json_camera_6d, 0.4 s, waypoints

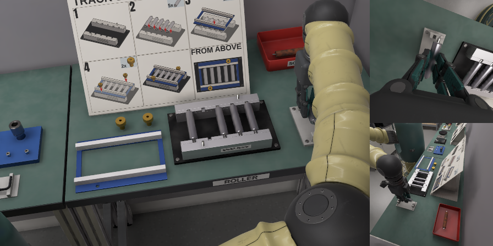R 287 -43 1051, 7 66 75, -99 14 -3, 18. Camera 1700, -7 -66 -74
{"arm": {"position": [0.287, -0.043, 1.051], "rotation": [0.128, 0.738, -0.663, -0.989, 0.142, -0.032], "gripper": 0.018}}

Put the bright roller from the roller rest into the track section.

{"arm": {"position": [0.241, -0.054, 1.037], "rotation": [0.128, 0.737, -0.664, -0.989, 0.142, -0.033], "gripper": 0.009}}
